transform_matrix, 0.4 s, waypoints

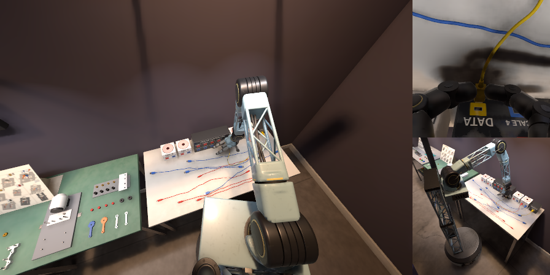R 732 87 934, 20 15 -97, -47 88 4, 9, tips 0 -18 157, 30 121 160, 0 14 160, -30 127 155. Base. Head 6 53. Camera 15 211 1993, 60 6 -80, 10 -100 0
matrix: -0.861 -0.468 0.199 0.732 -0.446 0.883 0.146 0.087 -0.244 0.037 -0.969 0.934; gripper: 0.009; thumb: 0.000 -0.018 0.157; index: 0.030 0.121 0.160; middle: 0.000 0.014 0.160; ring: -0.030 0.127 0.155
base: 0.000 0.000 0.000
head: 0.098 0.921

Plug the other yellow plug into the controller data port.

matrix: -0.859 -0.471 0.203 0.736 -0.449 0.882 0.146 0.089 -0.248 0.035 -0.968 0.933; gripper: 0.000; thumb: 0.000 -0.002 0.147; index: 0.030 0.123 0.158; middle: 0.000 -0.014 0.141
base: 0.000 0.000 0.001
